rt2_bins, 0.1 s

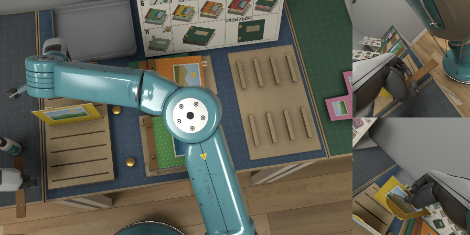R 600 73 202, 3 -2 -100, 100 5 3, 0, tips 17 41 124, 21 53 125, 6 53 125. L 346 228 94, 1 0 -100, -1 100 0, 9, tips 17 -29 107, 18 -62 109, 6 -45 64. Base. Camera 199 -143 979, 29 -4 -95, -14 -99 0

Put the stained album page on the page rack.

0 128 134 125 128 128 128 255 128 128 128 128 128 128 128 128 128 128 128 128 128 128 128 255 128 128 128 128 128 128 128 128 128 128 128 128
